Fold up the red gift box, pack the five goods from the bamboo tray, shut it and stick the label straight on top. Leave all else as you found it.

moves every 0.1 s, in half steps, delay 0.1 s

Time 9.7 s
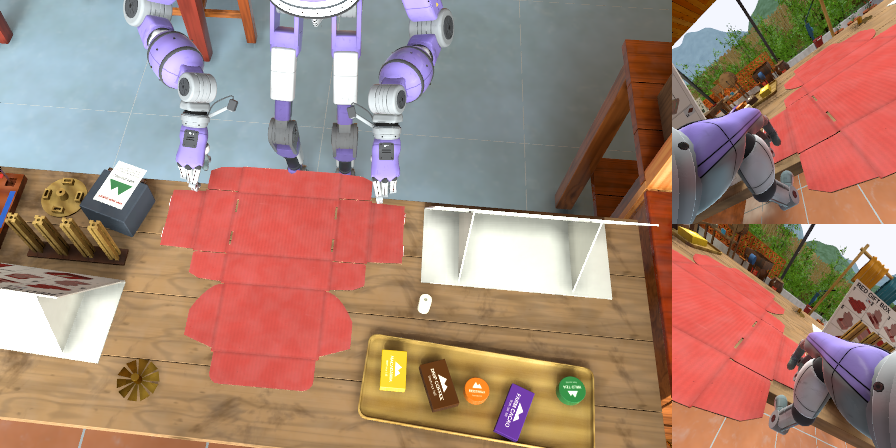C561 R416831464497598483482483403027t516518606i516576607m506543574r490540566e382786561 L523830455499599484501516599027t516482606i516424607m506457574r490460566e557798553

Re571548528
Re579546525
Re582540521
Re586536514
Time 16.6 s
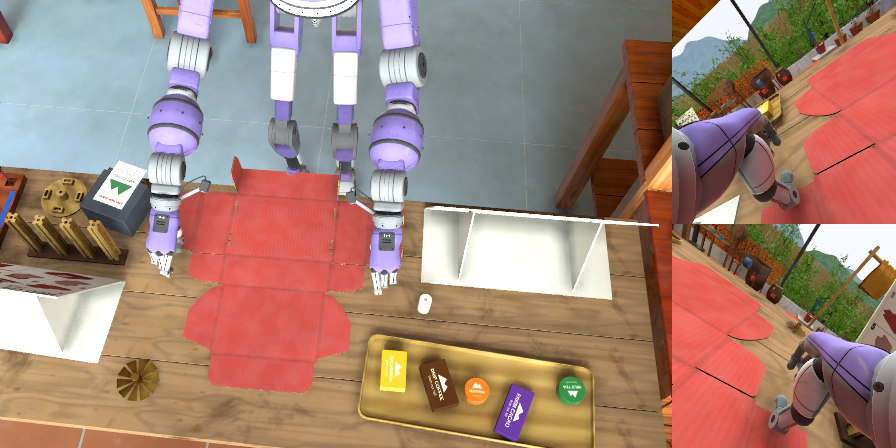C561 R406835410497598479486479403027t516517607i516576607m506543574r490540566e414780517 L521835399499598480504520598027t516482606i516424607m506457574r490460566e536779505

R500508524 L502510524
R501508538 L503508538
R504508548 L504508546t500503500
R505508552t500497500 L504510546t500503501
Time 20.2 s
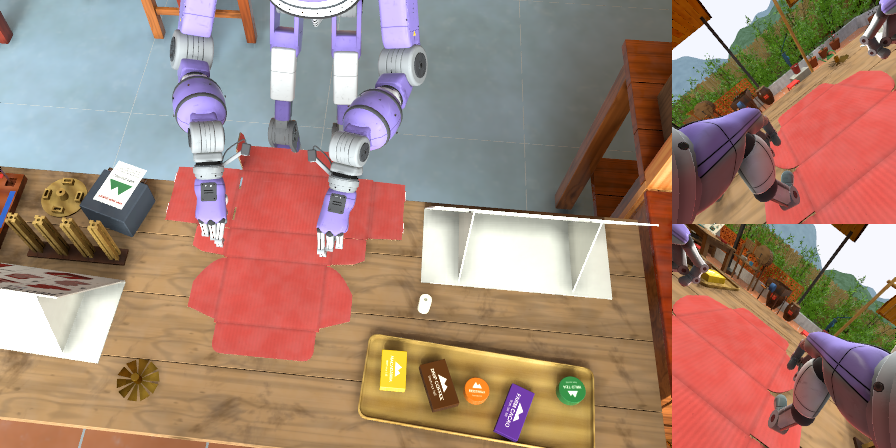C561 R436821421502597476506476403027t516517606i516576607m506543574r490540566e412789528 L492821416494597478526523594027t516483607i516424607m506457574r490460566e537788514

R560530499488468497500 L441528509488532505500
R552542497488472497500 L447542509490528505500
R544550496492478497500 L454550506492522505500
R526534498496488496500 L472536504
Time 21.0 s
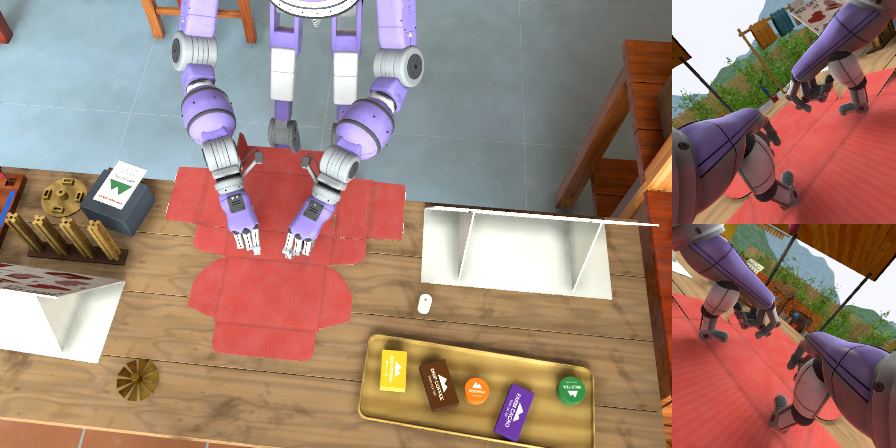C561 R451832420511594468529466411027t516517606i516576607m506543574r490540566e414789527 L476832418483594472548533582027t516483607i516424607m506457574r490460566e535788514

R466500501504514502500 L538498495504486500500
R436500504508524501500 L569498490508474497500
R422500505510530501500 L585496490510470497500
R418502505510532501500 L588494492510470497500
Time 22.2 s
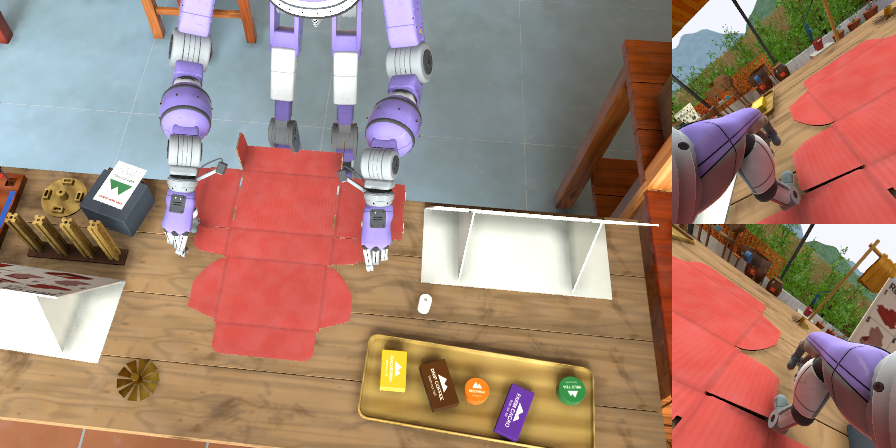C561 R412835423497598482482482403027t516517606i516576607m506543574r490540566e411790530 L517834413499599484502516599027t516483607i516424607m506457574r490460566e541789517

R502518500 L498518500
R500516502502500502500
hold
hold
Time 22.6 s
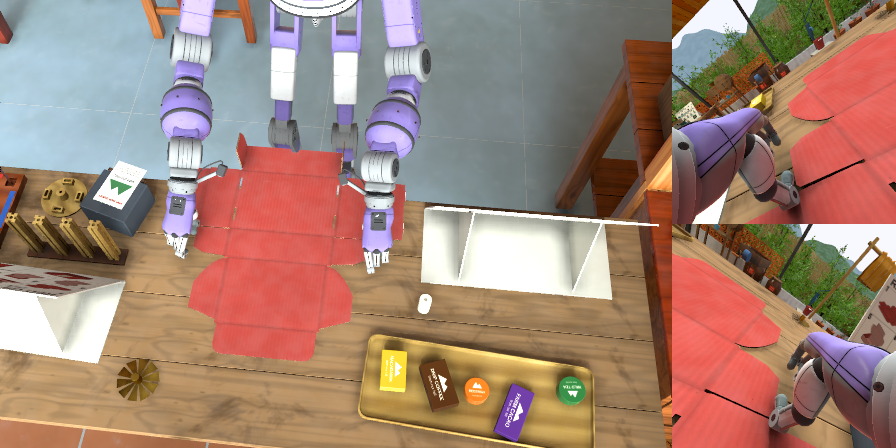C561 R412836423497598483481482403026t516518606i516576607m506543574r490540566e411789529 L517836413499599483502517599027t516483607i516424607m506457574r490460566e540789516

hold
R504514500t500498501 L492508499
R508514499 L484508497
L482510500
Rt502498501 L486510499
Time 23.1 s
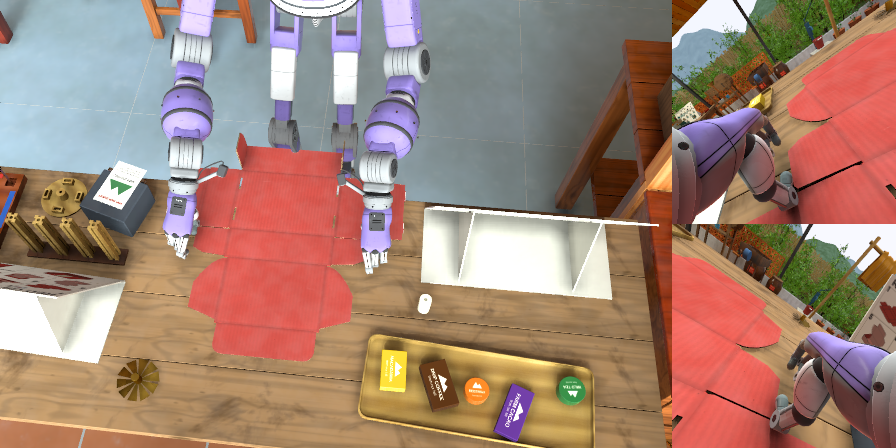C561 R413836423497598483481483403026t514518606i516576607m506543574r490540566e412789529 L516836413499599484502516599027t514483607i516424607m506457574r490460566e539789516

Rt503498501
Lt506500500
Rt504497501
Rt505497501 Lt507500500
Lt508500499
Rt505497501 Lt509500499
Rt505497501 Lt510500499
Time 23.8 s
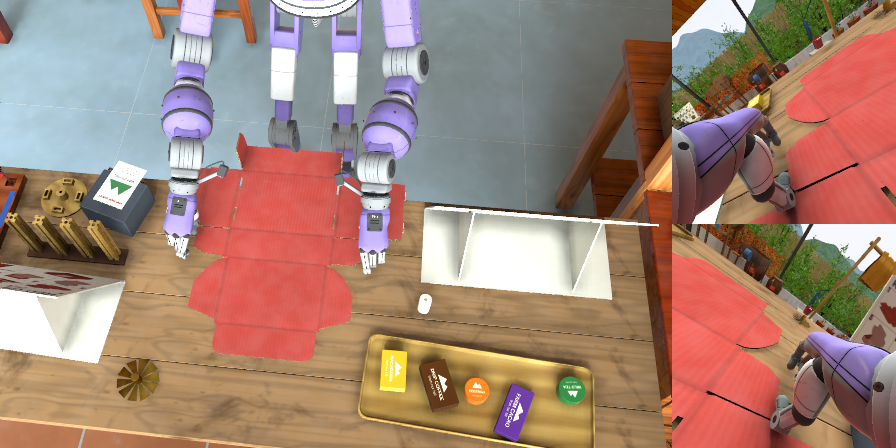C561 R413836423497598483481483403027t514518606i516576607m506543574r490540566e412789529 L515836413499599484503516599027t512482606i516424607m506457574r490460566e539789516

Rt506497501
Lt509501500
R502510500500496500500 L494504499500504500500t509501500
R496502500500484500500 L502494496500514500500
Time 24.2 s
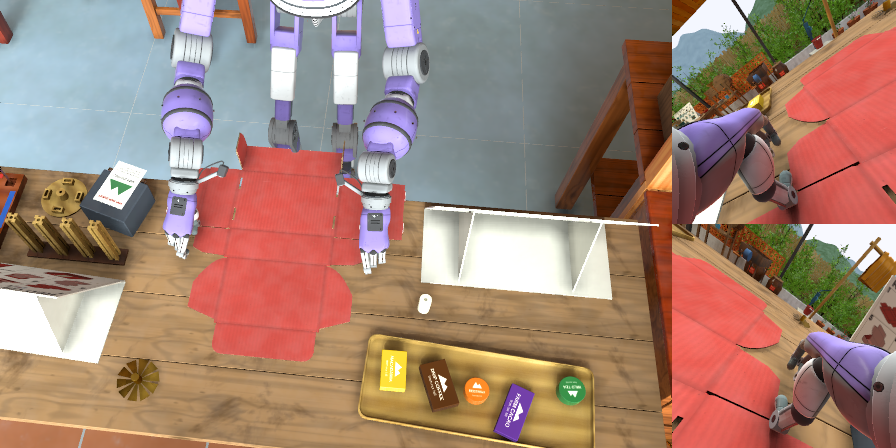C561 R413836423497598483481483403027t516518607i516576607m506543574r490540566e412789529 L516836413499599484503516599026t514481606i516424607m506457574r490460566e539789516

R496498500502474500500 L501488494500524500500t509502500
R502498500504468502500t503498500 L496490496502532500500t505501499
R506498497504464502500t501499500 L492496499504536500500t503501500
R506498495504464500500t497501499 L494498499504536500500
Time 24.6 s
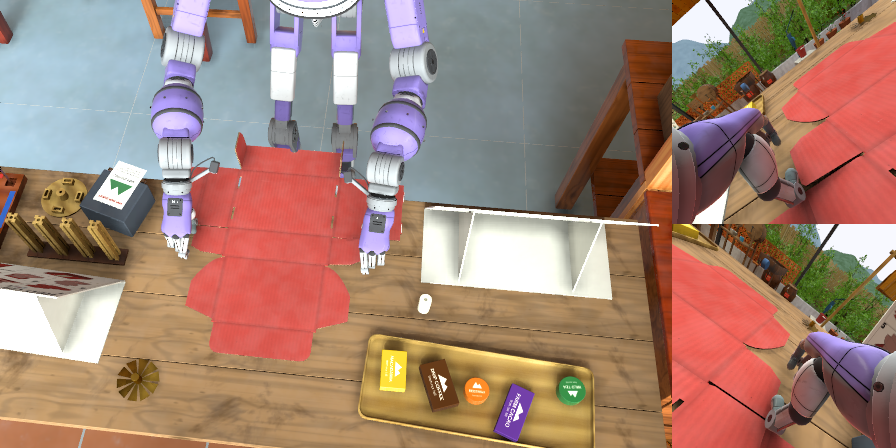C561 R413836423499599485498485401029t520515607i516576607m506543574r490540566e406787528 L515835412497599486520514597027t523483606i516424607m506457574r490460566e544786513

R506498495504464500500t496502499 L494500497506536497500t494500500
R506500495504464500500 L494502497506536497500t493500500
R506502495504464500500 L494502497504536500500t493500500
R506502497506464499500 L494502497504534500500t497500500
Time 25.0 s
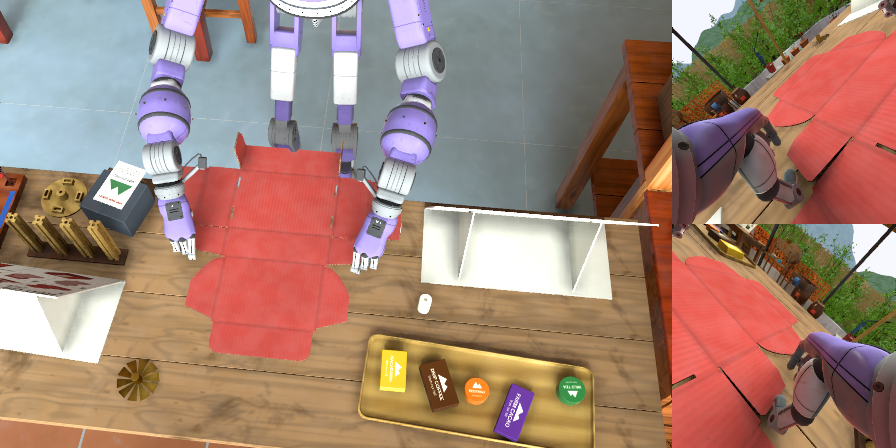C561 R414835422502599488526488404028t517517606i516576607m506543574r490540566e402781524 L514834412496599491546510588027t519483606i516424607m506457574r490460566e546780508

R506504497504472500500 L492506499504528500500
R506514497 L494516501
R504516500 L498516502
L500508502
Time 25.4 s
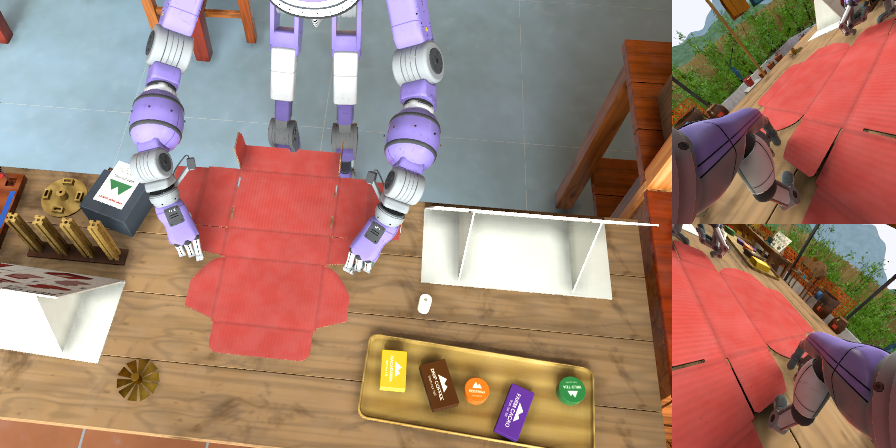C561 R415837421504600491543491410027t517518606i516576607m506543574r490540566e403777518 L512836411495600494562508578027t516483606i516424607m506457574r490460566e544776503

R506508499 L498504500
R510508499 L490504501
R514508499 L486504501
R512508499 L490504501
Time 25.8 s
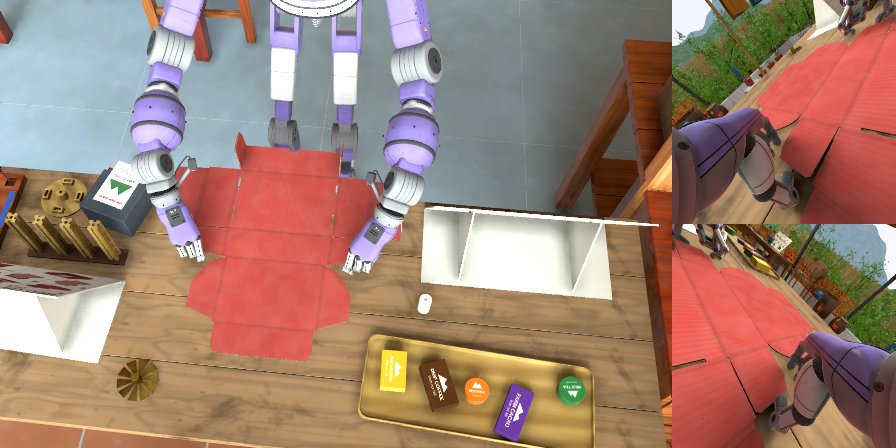C561 R416837421504600492543491410027t516518606i516576607m506543574r490540566e404777518 L512837412495600494561508578027t516482606i516424607m506457574r490460566e543776503

R510508501t501499501 L492504501
hold
hold
Rt504499500
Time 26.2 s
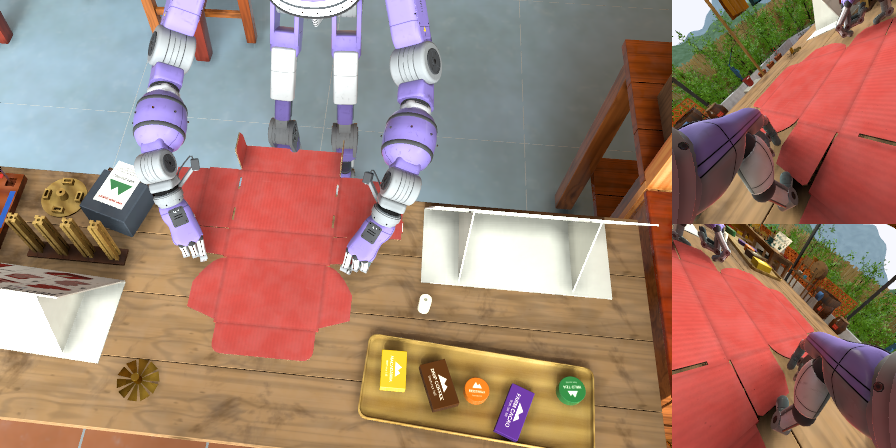C561 R418837421504600492543491410027t514518606i516576607m506543574r490540566e404777518 L511837412495600494562508578027t514483606i516424607m506457574r490460566e543776503

Lt503500500
hold
R504510500t505499501
Lt504500500
hold
L494496499
Rt505499500 L492484501
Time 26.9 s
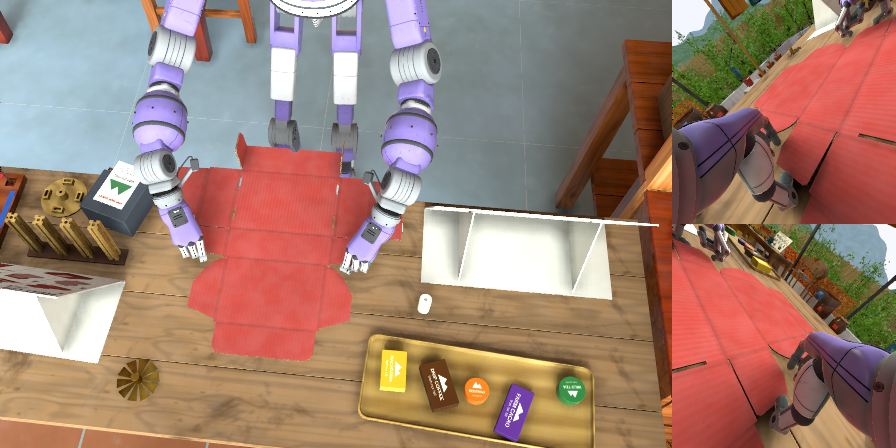C561 R417837421504600492543491410027t515518607i516576607m506543574r490540566e404777517 L511837412495600494562508578028t515483606i516424607m506457574r490460566e543776503

L486470501498500502500t504499500
L480460502496500504500
L470454501496498504500t505499500e517500507
L462452501496498504500
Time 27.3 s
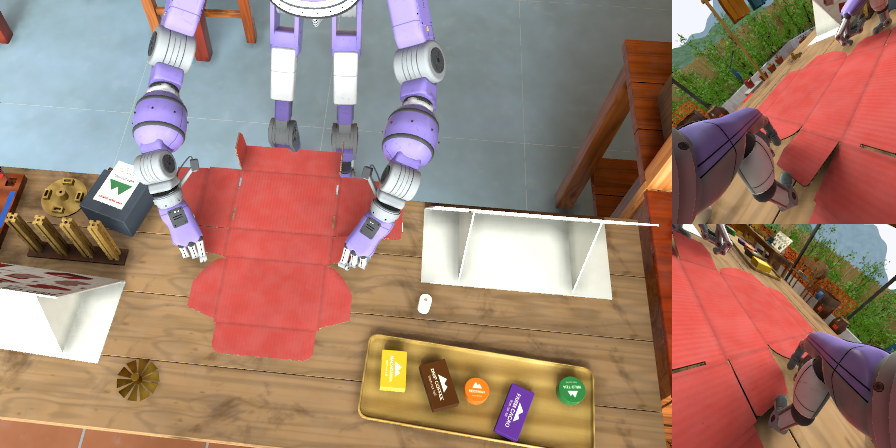C561 R417837421504600492544491410027t516518606i516576607m506543574r490540566e404776517 L509831412494600492562510578028t515483607i516424607m506457574r490460566e545777504

L454456504496500504500
L452464504494500503500
L448478505494496503500
L438500508496494504500
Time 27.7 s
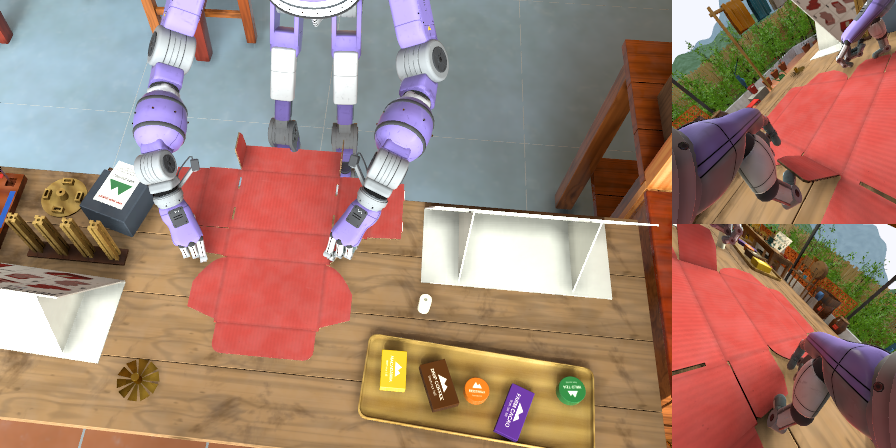C561 R418836421504600492543491410027t518518606i516576607m506543574r490540566e404777517 L500821413491599489561514578027t519483607i516424607m506457574r490460566e546777505

Rt502498501 L430516508498492502500t500499499
Rt501498501 L428524508498488500500t499499499
L435532510500488500500
L444544507500488500500t499500500
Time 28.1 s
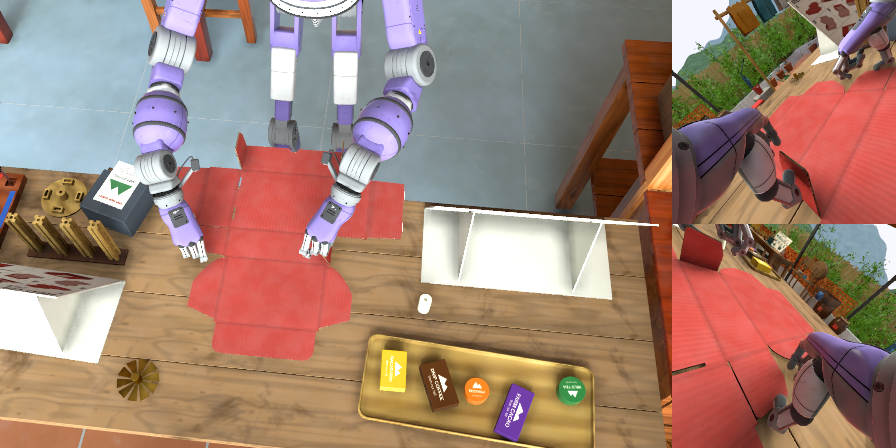C561 R418836421504600492543491410027t517517607i516576607m506543574r490540566e404777517 L486823415491599487556516581027t519482606i516424607m506457574r490460566e539780506

Rt501499500 L458550506500490500500t499501500
L474548504500494500500t499501500
L490534501498496500500t499501500
L498516500t499501500
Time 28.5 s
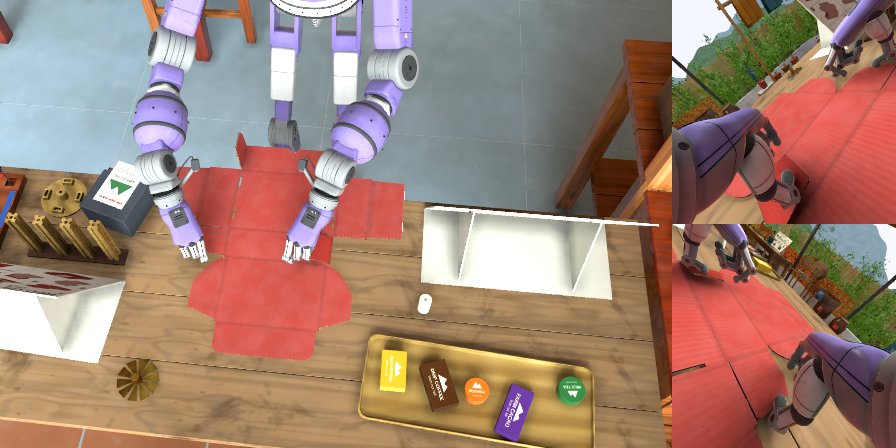C561 R418836421504600492543491410027t517517606i516576607m506543574r490540566e404777517 L477833416491599486550516585027t517482606i516424607m506457574r490460566e530783508

Rt501499500
Lt500501501
hold
R500508502502494500500t501498501 Lt500502501
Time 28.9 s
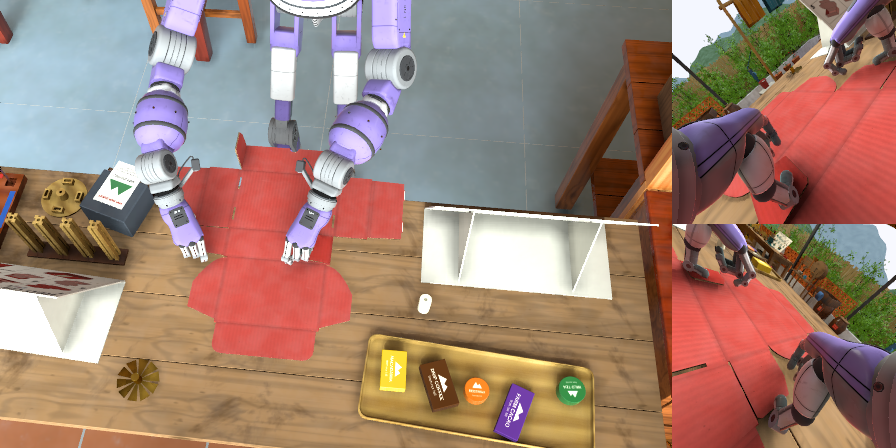C561 R418836421504600492543491410027t516518606i516576607m506543574r490540566e404777517 L477833416491599485549517585026t516482606i516424607m506457574r490460566e529783508

R500502500502482502500
R492498501502476502500
R482496500502478500500t500498500
R482500500500484500500t499500500
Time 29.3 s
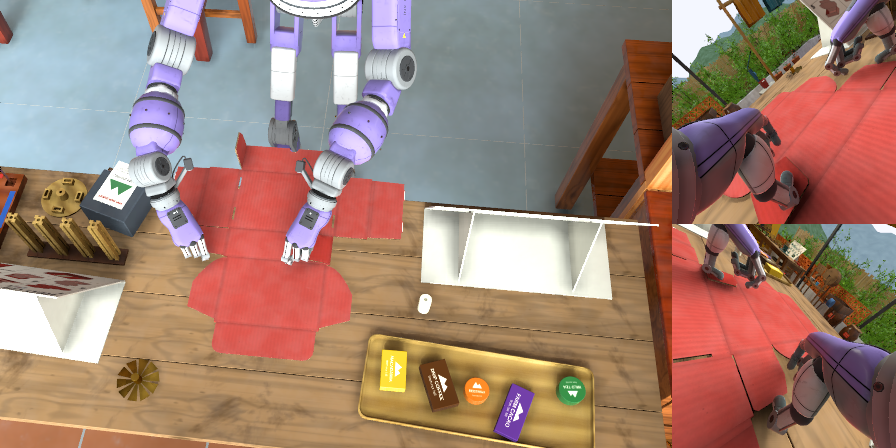C561 R417836421504600494555493417028t517516607i516576607m506543574r490540566e405774515 L477833416491599486549517585027t516482606i516424607m506457574r490460566e529783508

R490510499t499501499 Lt501502500
R498514500
hold
R504506500
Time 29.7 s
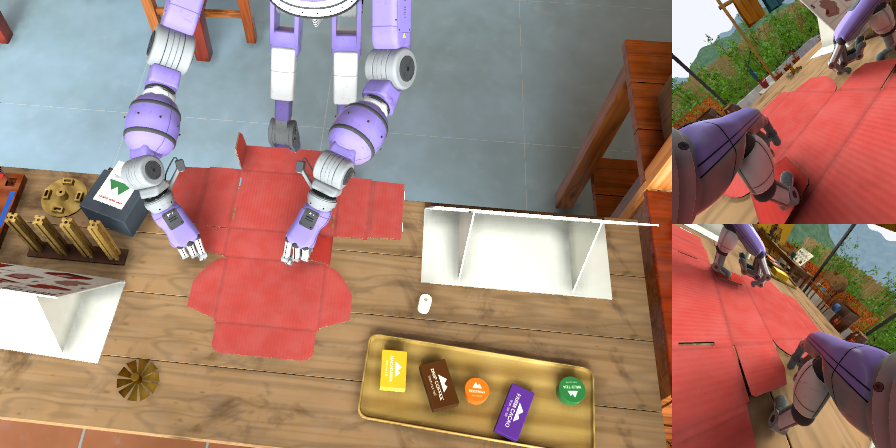C561 R415837421504600493559492420028t516517606i516576607m506543574r490540566e406771512 L477833416491599486549517585027t516482606i516424607m506457574r490460566e529783508

R510506497 Lt501502501
R516506497
R518506498
R514506499
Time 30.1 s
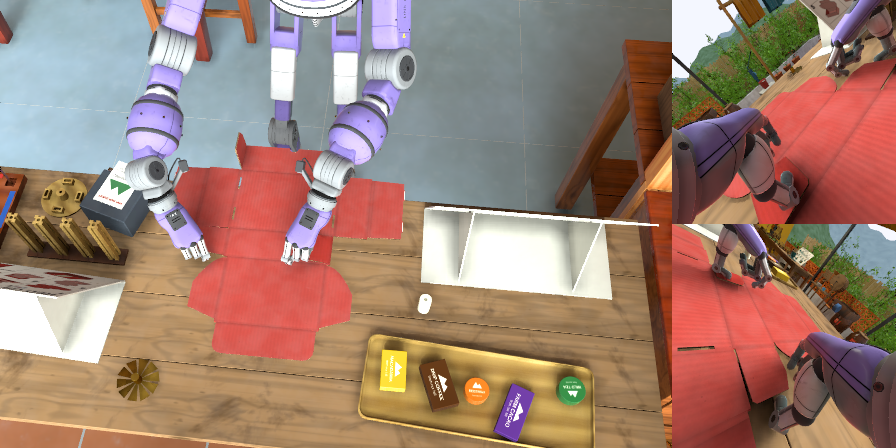C561 R417837421504600494559493420027t516517606i516576607m506543574r490540566e407771511 L477833416491599485549517585027t516483607i516424607m506457574r490460566e529783508

hold
Rt501500500
hold
Rt502501500
hold
Lt502502500
hold
Rt503501500
R508498499500500498500
R510484497498500496500
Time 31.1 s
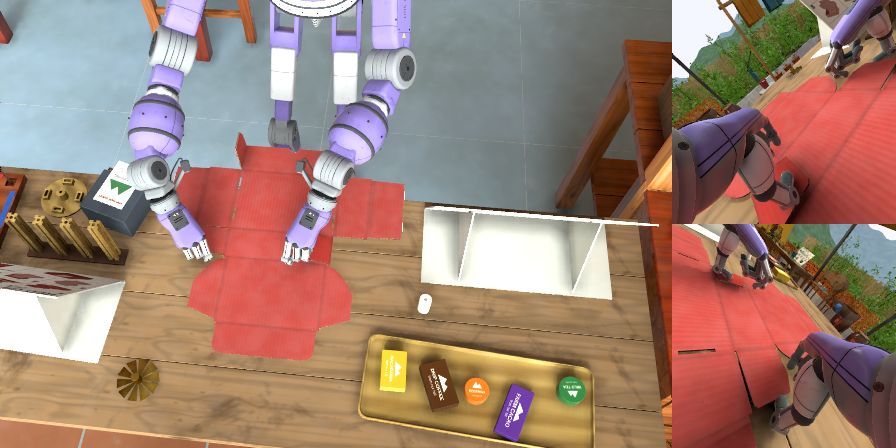C561 R418837421504600494559493420027t515517607i516576607m506543574r490540566e407771512 L477833416491599485549517585027t516482606i516424607m506457574r490460566e529783508

R516466497493502495500
R524454498493502495500
R532450497t504501499e481506516
R540450494498500496500
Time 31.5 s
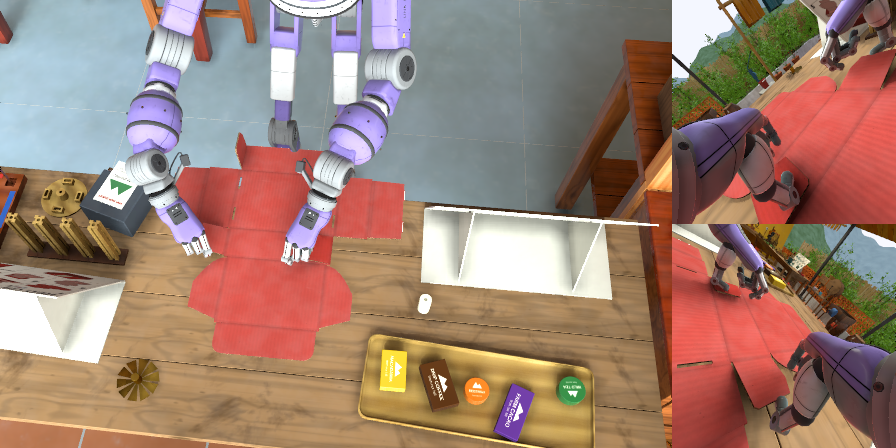C561 R420831421506599490559488420028t514517607i516576607m506543574r490540566e404774515 L477833416491599486550517585027t516483606i516424607m506457574r490460566e529783508

R550462494495502494500
R556476495493504495500
R564492494496510496500
R572506494496518498500
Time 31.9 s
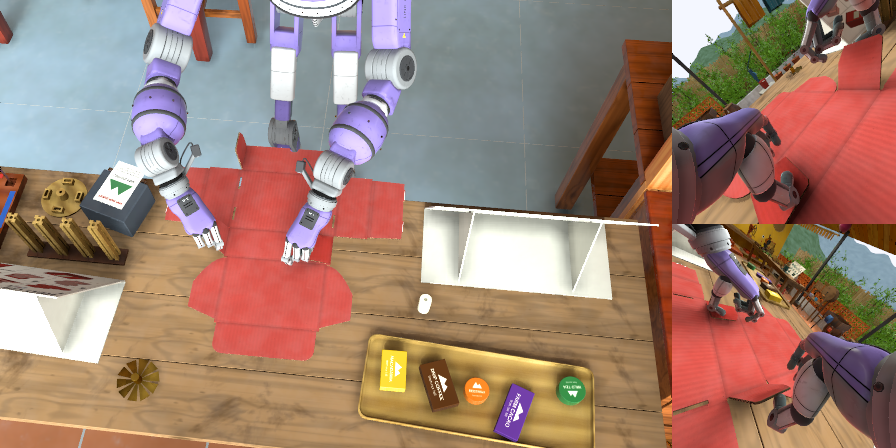C561 R429822420509599487558484420027t518518606i516576607m506543574r490540566e403775517 L477833416491599486549517585027t516483606i516424607m506457574r490460566e529783508

R576524493498524498500 Lt502501501
R570536494500528498500
R562548494500528500500t499500500
R544556496500526500500
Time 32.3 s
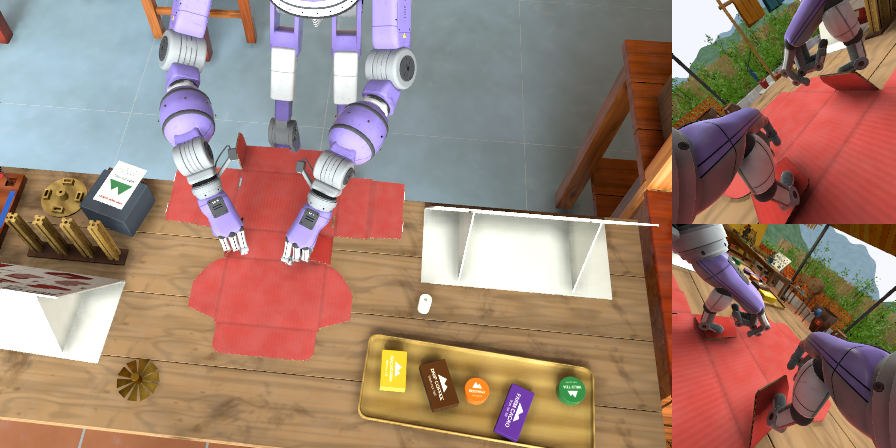C561 R444826418508598484543482412026t518518606i516576607m506543574r490540566e411780518 L477833416491599486549517585027t516483607i516424607m506457574r490460566e529783508

R526546498498518500500t499499500
R510524499t499499500
R502508500500502500500
hold
